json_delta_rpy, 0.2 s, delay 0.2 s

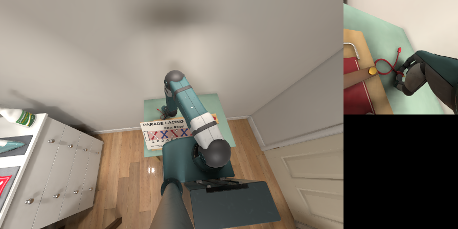R 512 170 -2, 6 -11 -99, 87 49 0, 1, tips 18 34 106, 19 56 108, 7 45 65. Base. Head -6 63. Camera 3 167 965, 45 -4 -89, -10 -100 0

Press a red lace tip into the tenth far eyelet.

{"arm": {"grip": 0.09, "thumb": {"thumb_x": 0.0, "thumb_y": -5.4, "thumb_z": 1.3}, "index": {"index_x": -0.2, "index_y": 4.8, "index_z": -0.6}}}
